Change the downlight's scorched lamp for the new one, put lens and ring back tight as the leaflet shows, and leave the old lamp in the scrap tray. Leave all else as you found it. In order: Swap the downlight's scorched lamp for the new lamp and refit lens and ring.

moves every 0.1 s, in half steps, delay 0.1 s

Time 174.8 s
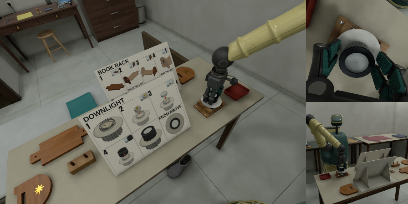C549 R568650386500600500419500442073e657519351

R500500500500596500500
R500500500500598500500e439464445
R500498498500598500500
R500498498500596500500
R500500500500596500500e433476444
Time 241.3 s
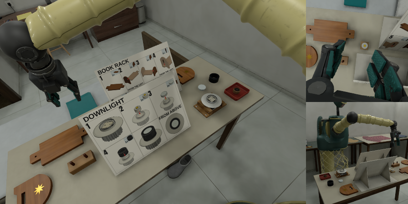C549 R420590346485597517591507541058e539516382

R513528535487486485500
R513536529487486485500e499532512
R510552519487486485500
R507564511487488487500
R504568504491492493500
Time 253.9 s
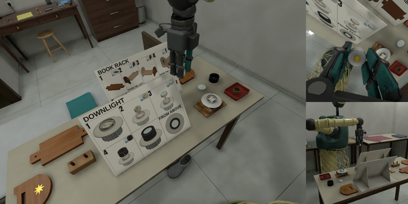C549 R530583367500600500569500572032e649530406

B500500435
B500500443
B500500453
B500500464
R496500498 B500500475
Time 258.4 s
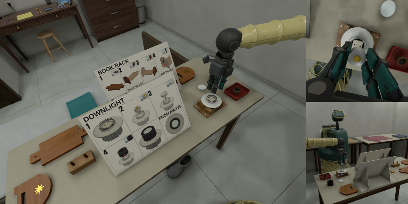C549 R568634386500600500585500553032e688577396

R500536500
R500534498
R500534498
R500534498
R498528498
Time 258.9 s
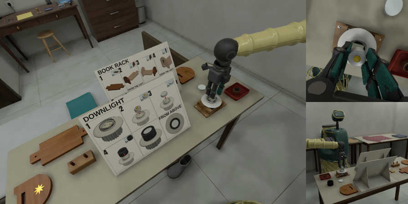C549 R568644386500600500585500553032e687580397

R500518498
R500508498
hold
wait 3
R500500500
R502500500
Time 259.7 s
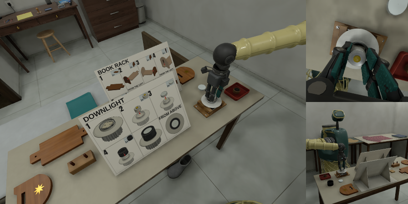C549 R568647386500600500585500553032e687580397

R502500500
hold
hold
R498500500
R498502500500498500500
hold
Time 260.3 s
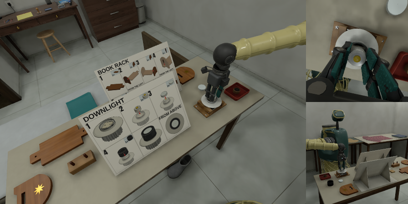C549 R568647386500600500584500554032e687580397

R500504498
R500504498
R500504500
R498504500
hold
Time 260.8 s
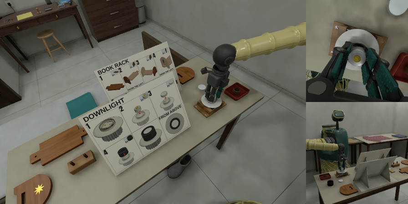C549 R568648386500600500584500554032e687580397

R500502500
hold
hold
hold
R498502500
R500504500
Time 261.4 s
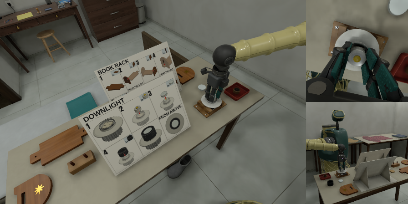C549 R568649386500600500584500554032e687581397

R500506500
R500506500
R500504500
R500504500
R500506500
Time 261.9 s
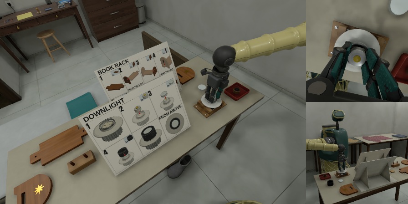C549 R568649386500600500584500554032e687581397

R500508500
hold
hold
R500506500
hold
R500502500
hold
R500498500
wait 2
R502496502500500498529
hold
R500498500
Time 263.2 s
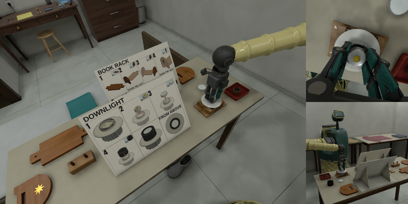C549 R568649386500600500584500554058e687581397

R500500498
hold
hold
R500488500
R498476502
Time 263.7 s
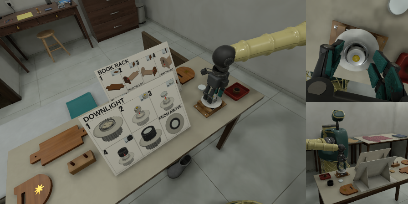C549 R568648386501600500584500554061e687580397

R497468512
R496466524
R495476539
R494488551e498506502
R493500555
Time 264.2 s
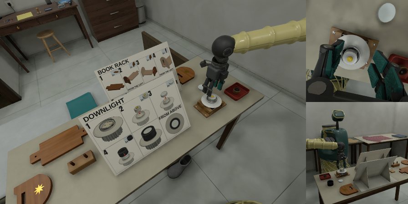C549 R567642394500600500584500554061e687579397

R491506557
R491508557
R491508557
R491512557
R493516553502500502500
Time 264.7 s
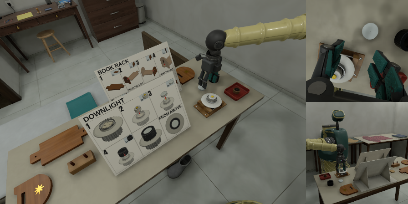C549 R565644410501600499584500554061e684579398

R494524545
R495532539
R496542528
R498550520
R501554510
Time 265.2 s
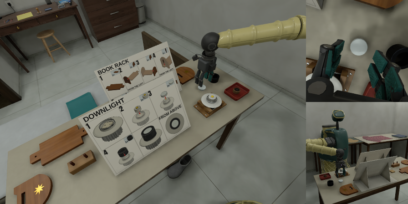C549 R564654420500600499584500554061e681580399

R500552504e496516504
R500544500
R500532500
R500514498
hold
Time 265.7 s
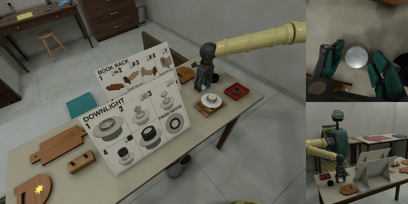C549 R564665421500600500584500554061e680582400

hold
hold
R500500498500500500480
hold
hold
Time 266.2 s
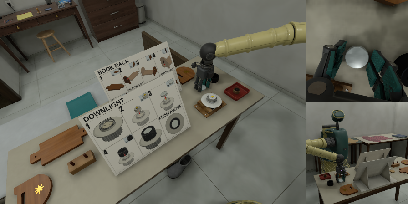C549 R564665421500600500584500554044e680582400

hold
hold
R500500500500500500496
hold
hold
R498488498
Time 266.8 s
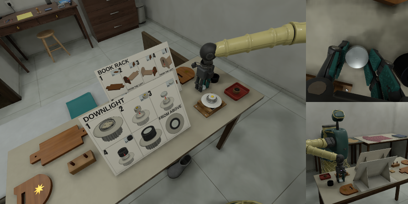C549 R564665421500600500584500554043e680582400

R498472498
R500454500
R502446498
R501444492
R503446484e508494495
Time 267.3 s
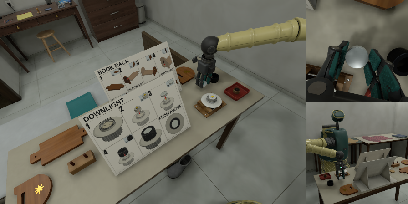C549 R564653420500600500584500554043e682580399

R502446478
R504450472
R503462464
R502474456
R503484448
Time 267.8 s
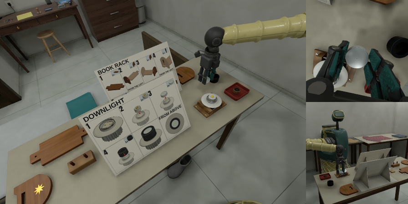C549 R565642412500600500584500554043e684578398

R505490443
R505490441
R505490441e508506499
R507494441
R507500443
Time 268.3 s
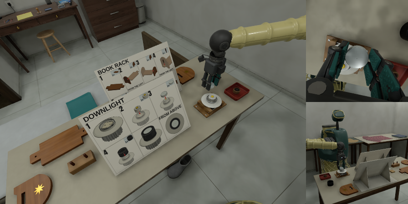C549 R567640396500600500584500554043e687579397

R505508447
R504516453
R503520468
R502518482
R501510492
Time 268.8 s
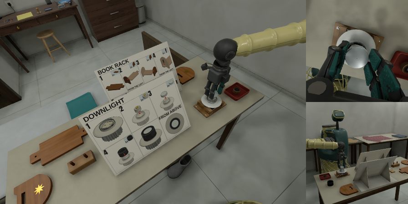C549 R568644386500600500584500554043e688580397

R500502498
hold
hold
R498502500
hold
R498502498
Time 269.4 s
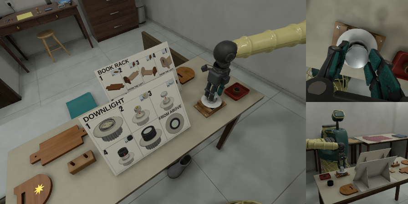C549 R568645386500600500584500554043e687580397

R498502498
R498504498
R500504500
R500502500
R500502498
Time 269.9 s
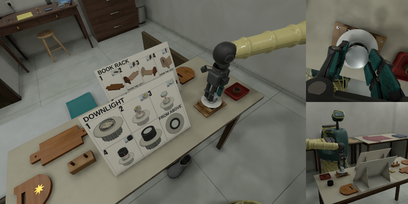C549 R568646386500600500584500554043e687580397

R500504498
R498504498
hold
hold
R500502498500500500534
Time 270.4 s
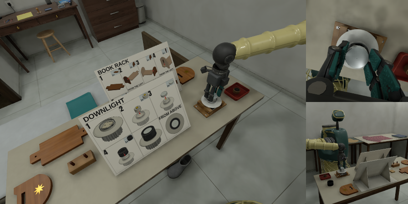C549 R568646386500600500584500554043e687580397

hold
hold
hold
hold
hold
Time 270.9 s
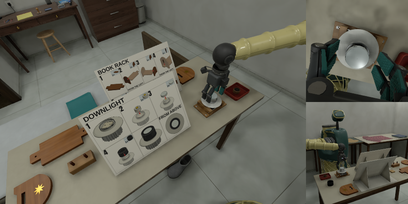C549 R568647386500600500584500554078e687580397

R498486500
R500474502
R505468514500498500500
R513470529500496500500
R518480543500494500500
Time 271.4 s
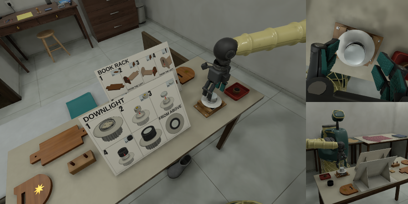C549 R569641389500600500583500555078e689580396

R519488553500494498500
R519494557502494498500
R521500558502492500500
R523504558502492500500
R521508558500494500500
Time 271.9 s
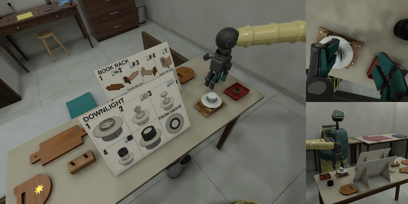C549 R575639405500600500579500561078e694585395

R519512559500494500500e512524499
R519512559502492500500
R519512559502492500500
R519510557502492500500
R519510557502494498500
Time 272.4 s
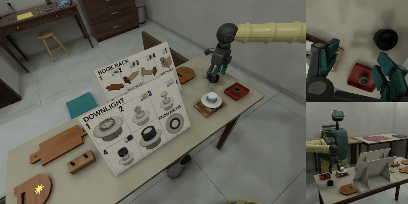C549 R580643421500600500575501566078e697590395

R521512554502494500500
R519520553502494500500
R516528549500494500500
R511538539500496500500
R508548527502498500500
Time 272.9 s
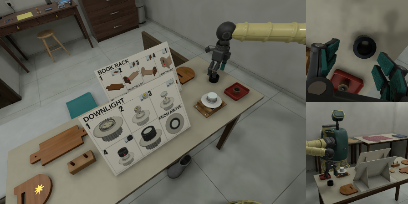C549 R585650435500600499571501570078e698592395

R507556513
R505556506
R502548502
R500534498
R498516498
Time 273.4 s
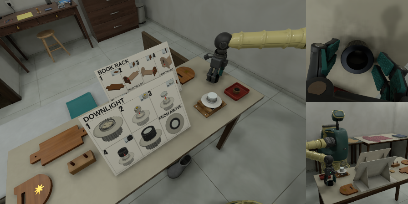C549 R586664437500600500571500570078e698594395

hold
hold
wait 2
R500498498500498500470
hold
R500498500500500500500
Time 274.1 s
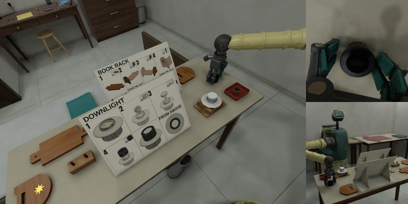C549 R586664437500600500570500571061e698594395

hold
hold
hold
R500486498
R500470498500498500500
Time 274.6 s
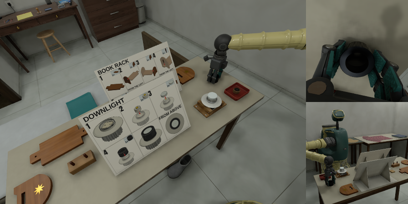C549 R586663437500600500571500571057e698594395

R498452496500494500500
R495440492500492500500
R491440485500490498500e498494500
R488444475500486498500
R485448469500484500500
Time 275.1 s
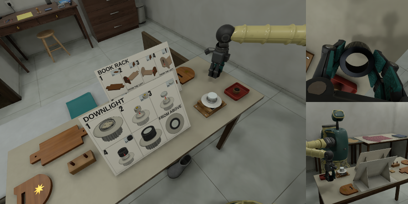C549 R584649435500600500564500577057e698592395

R485446467500482500500
R485454461500482500500
R484466455500484500500
R483480447500484500500
R481488443498484500500
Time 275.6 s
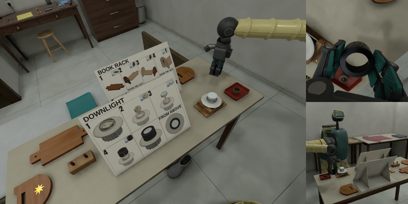C549 R580639423500600501551499586057e697589395

R479490440498486498500
R477492440498486500500
R479496440500486500500
R481496439500486500500
R481494439500484500500
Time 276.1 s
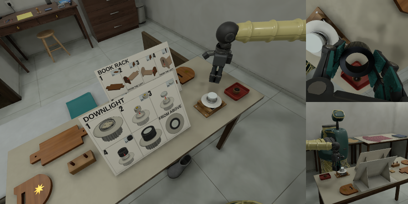C549 R575637407500600501539499592057e694585395

R479494440498484500500
R481496439498486500500
R483498441498488500500
R483504445498488500500
R482512449500488500500
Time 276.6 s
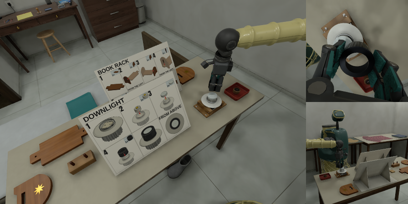C549 R570637391500600500526500597057e690580396

R485518463
R492518479498496502500
R497510490498498502500
hold
R500500498
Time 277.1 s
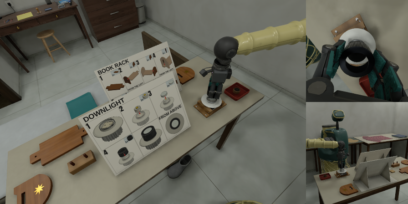C549 R568640386500600500522500597057e687578397

hold
hold
hold
R500502500
R500504500
R502508498e500510502
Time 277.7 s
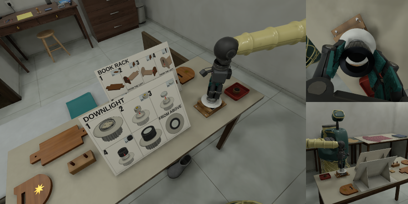C549 R568641386500600500522500597057e687579397

R502512498
R500512498
R500512498
R500512498
R500512500
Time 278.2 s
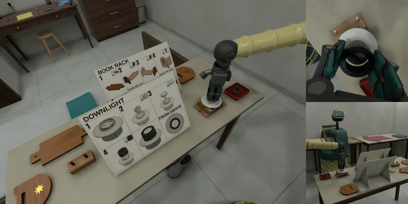C549 R568644385500600500522500597057e688581397

R500512500
R500512500
R500510500
R500508500
hold
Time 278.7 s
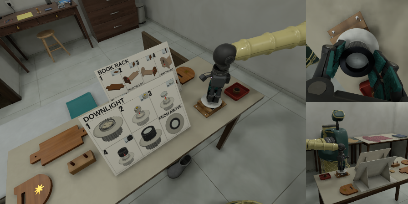C549 R568648386500600500522500597057e688581397

hold
hold
R498500498
hold
R498500498
R500502498
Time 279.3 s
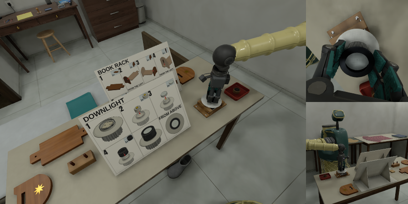C549 R568648386500600500522500597057e687581397

R500502498
R500502498
R500502498
R500502498
hold
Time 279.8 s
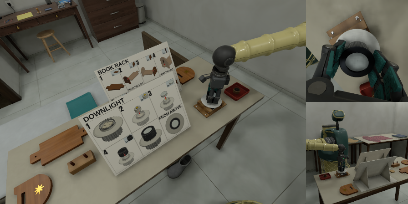C549 R568649386500600500522500597057e687581397

hold
R500502498500516500500
R500502498500532500500
R500502498500550500500
R498502498500564500500
R498502498500570500500e498502500
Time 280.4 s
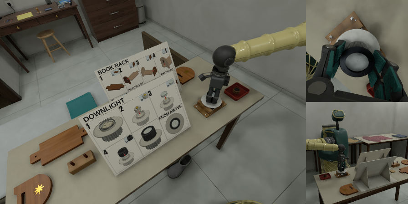C549 R568649386500600500549500587057e687580397

R500502498500572500500
R500502498500572500500
R500502498500570500500
R500502498500570500500
R500502498500572500500
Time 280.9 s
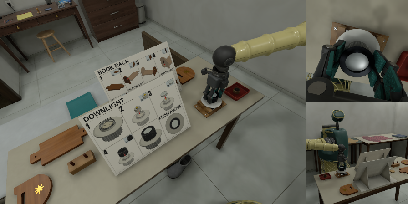C549 R568649386500600500592500538057e687580397

R500502498500572500500e498502500
R500502498500572500500
R500502498500572500500
R500502498500570500500
R500502498500570500500
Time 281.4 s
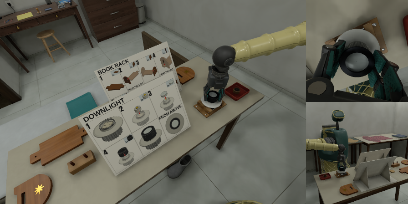C549 R568649386500600500596500472057e687579397

R500502498500572500500e498500500
R500502498500572500500
R500502498500572500500
R500502498500572500500
R500502498500570500500
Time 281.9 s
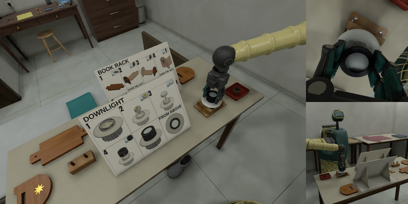C549 R568649386500600500558500418057e687578397

R500502498500570500500e500502500
R502504498500572500500
R502504498500572500500
R502504498500570500500
R502504498500570500500
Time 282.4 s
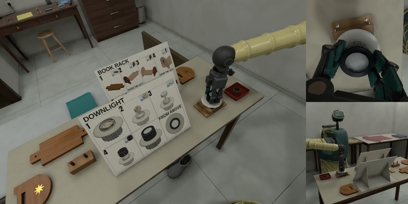C549 R568649386500600500495500400057e687577397

R502504498500570500500e500502502
R502504498500558500500
R502504498500540500500
R502504496500522500500
hold
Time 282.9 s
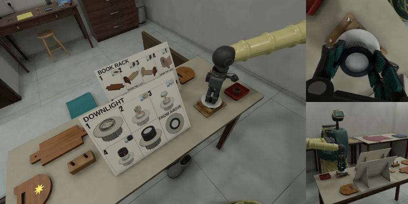C549 R568649386500600500447500415057e687576397

hold
R500504496500516500500
R500504496500536500500
R500504496500556500500
R502504498500572500500e500502498
